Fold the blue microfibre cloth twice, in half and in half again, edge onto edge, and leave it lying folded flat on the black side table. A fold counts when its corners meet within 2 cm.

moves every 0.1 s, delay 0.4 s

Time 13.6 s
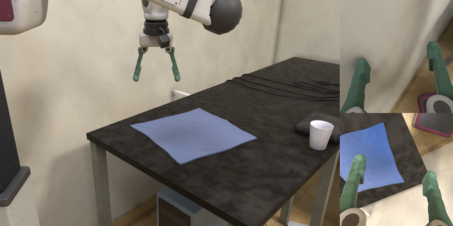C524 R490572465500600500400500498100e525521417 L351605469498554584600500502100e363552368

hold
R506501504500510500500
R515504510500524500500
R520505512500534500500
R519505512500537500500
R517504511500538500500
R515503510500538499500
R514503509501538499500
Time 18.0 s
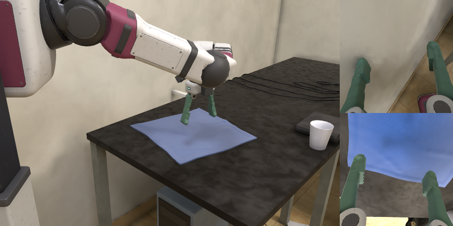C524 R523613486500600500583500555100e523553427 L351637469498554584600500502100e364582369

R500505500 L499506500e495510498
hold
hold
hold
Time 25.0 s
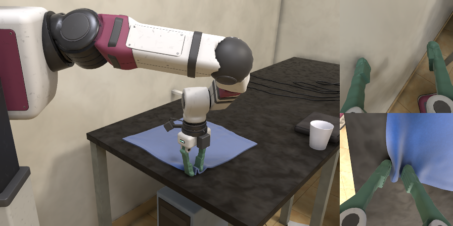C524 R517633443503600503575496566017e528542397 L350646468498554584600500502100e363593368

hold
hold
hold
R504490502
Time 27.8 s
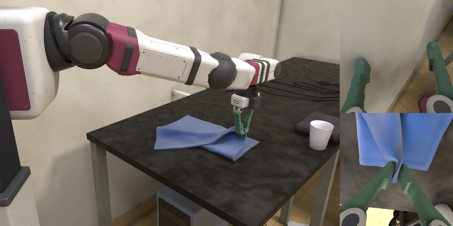C524 R557619478499600500575500566004e526555428 L351646469498554584600500502100e363593368

hold
hold
hold
hold
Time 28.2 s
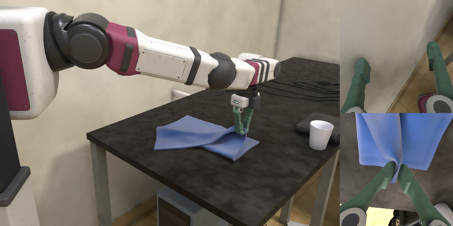C524 R557619478500600500575500566004e526555428 L351646469498554584600500502100e363593368

hold
R500500500
hold
R500501501
R505507504501500497500
R511514508503500494500
R514518510504500493500
R515520511504500493540
R512518509503500494540
R509513507502500495540
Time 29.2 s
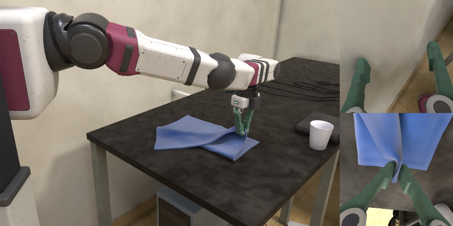C524 R558621479501600501575499566004e526556429 L351646469498554584600500502100e363593368

R506506505502500496540
R503501503501500498539
R502498501501500499500
R503496502501500498500
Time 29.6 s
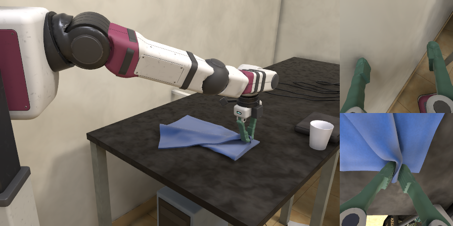C524 R563629483510599505575489566006e523560433 L351646469498554584600500502100e363593368

R506495505501500497500
R507495507502500496500
R509495508503500495500
R510494508503500494500
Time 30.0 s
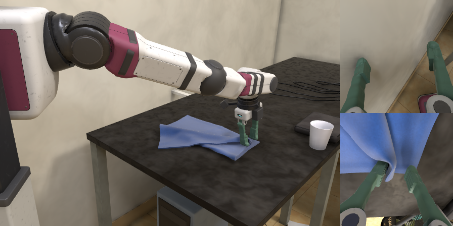C524 R565630484513599507574485565036e523561435 L351646469498554584600500502100e363593368

R507495506502500496500
hold
hold
hold
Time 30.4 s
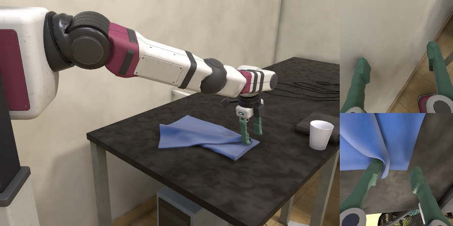C524 R568628487519598510573479565050e523560435 L351646469498554584600500502100e363593368

R497483500
R492466499
R480462497499497501500
R467467496498495502500
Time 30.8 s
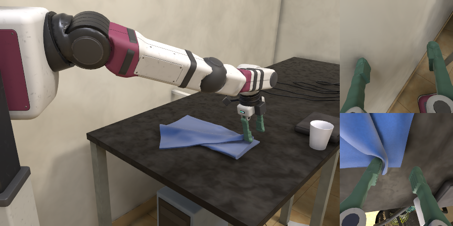C524 R570627489523597512572475564050e523560436 L351646469498554584600500502100e363593368

R456476495497493502500
R450486494496490503500
R448494493495489505500
R447499493494488505500
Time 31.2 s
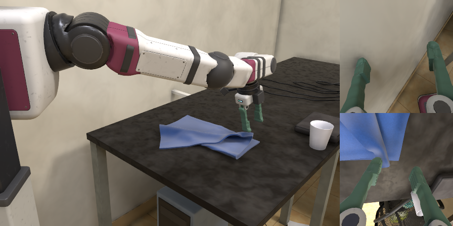C524 R566615488522597512571475566050e526554429 L351646469498554584600500502100e363593368

R447502494495487505500
R447505494495486506500
R448507494495486506500
R448509494495486506500
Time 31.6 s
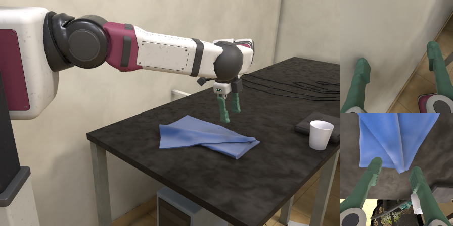C524 R546608486518598510562481576050e529547422 L351646469498554584600500502100e363593368

R448512494496487506500
R449513495497488505500
R452515494497489504500
R456517495497491504500
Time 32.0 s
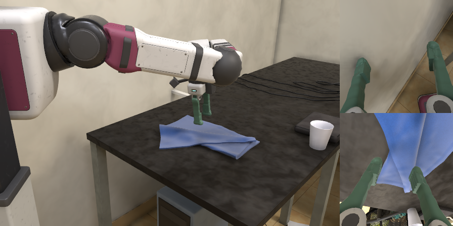C524 R523610483510599506546490588050e528552422 L351646469498554584600500502100e363593368

R464517496498493504500
R473515497499495503500
R485510498
hold
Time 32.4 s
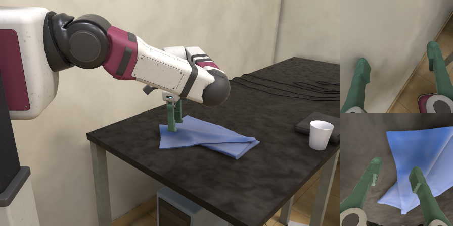C524 R501616480503600502530497595050e522566425 L351646468498554584600500502100e363593368

hold
hold
R505509501500502500500
R510518503501504499500
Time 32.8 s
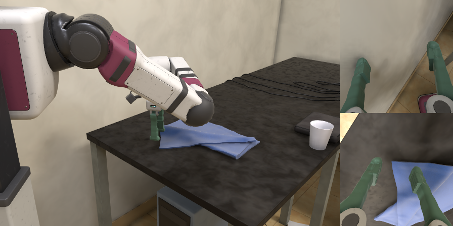C524 R489622479500600500522500597050e515578426 L351646468498554584600500502100e363593368

R511520504502504499500
R509517503502504500500
R506513501501505500500
R503510501501504499500
